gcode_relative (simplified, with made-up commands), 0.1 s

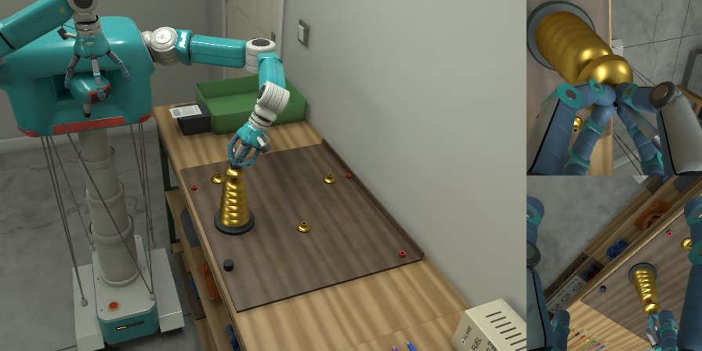R 352 52 452, 0 0 -100, 0 100 0, 126, tips 0 -73 123, 72 0 123, 0 72 123, -72 0 123. L 497 377 227, 1 -47 -88, 72 -61 33, 6, tips 0 10 122, 8 0 121, 0 -9 121, -12 0 121. Base. Camera 1544 53 998, -75 29 -60, 34 94 3

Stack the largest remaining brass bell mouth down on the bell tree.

T2 G91 G1 X0.0 Y0.2 Z-5.2 A0.0 B0.0 C0.0 S0.0
T2 M100 (index) 1.2 0.0 1.4
T2 M100 (ring) -1.0 -2.0 0.8
